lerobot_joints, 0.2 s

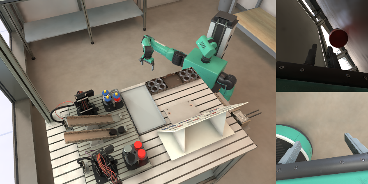R joints 108 98 -74 134 -67 116 -139, 295 -448 523, -1 -1 -100, 0 -100 1, 110. L joints 14 11 -17 61 -2 19 -119, 726 214 66, 97 -26 0, 18 69 -70, 26. Torso joints 15. Base. Camera 1457 374 1926, -48 -39 -78, -62 79 -1
{"right_j1.pos": 107.7, "right_j2.pos": 98.3, "right_j3.pos": -74.3, "right_j4.pos": 134.3, "right_j5.pos": -67.3, "right_j6.pos": 115.7, "right_j7.pos": -139.3, "right_grip.pos": 100, "left_j1.pos": 13.8, "left_j2.pos": 11.0, "left_j3.pos": -16.9, "left_j4.pos": 61.5, "left_j5.pos": -2.4, "left_j6.pos": 18.5, "left_j7.pos": -118.6, "left_grip.pos": 24, "t1.pos": 15.4, "forward.pos": 0.0, "left.pos": 0.0, "turn_left.pos": 0.0}

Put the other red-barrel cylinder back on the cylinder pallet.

{"right_j1.pos": 107.7, "right_j2.pos": 98.2, "right_j3.pos": -74.2, "right_j4.pos": 134.2, "right_j5.pos": -67.2, "right_j6.pos": 115.8, "right_j7.pos": -139.2, "right_grip.pos": 100, "left_j1.pos": 14.0, "left_j2.pos": 10.7, "left_j3.pos": -16.6, "left_j4.pos": 61.0, "left_j5.pos": -2.9, "left_j6.pos": 19.0, "left_j7.pos": -125.6, "left_grip.pos": 27, "t1.pos": 14.6, "forward.pos": 0.0, "left.pos": 0.1, "turn_left.pos": 0.0}
